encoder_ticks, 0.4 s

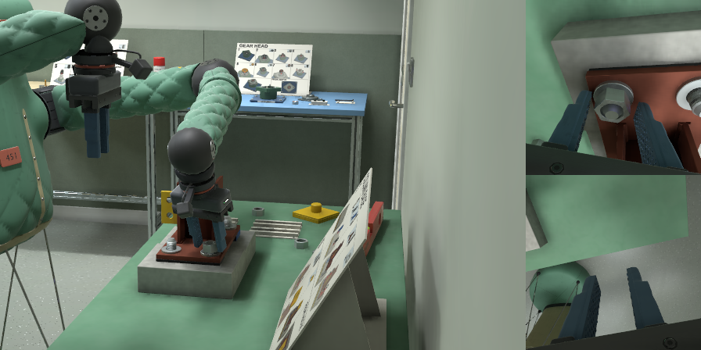R joints 125 71 -99 103 -73 111 26, 659 -520 336, 0 0 -100, 14 -99 0, 28. L joints 103 -3 -101 78 -81 98 -22, 748 -250 96, 5 30 -95, -98 18 0, 44. Torso joints 554. Camera 1267 -1611 602, -28 93 -24, 96 29 2
3474,2856,926,3218,1214,3313,2342,28,3225,2009,904,2932,1123,3166,1803,44,554

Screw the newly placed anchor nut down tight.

3474,2856,926,3219,1214,3313,2342,28,3216,2001,907,2895,1173,3189,1980,44,554
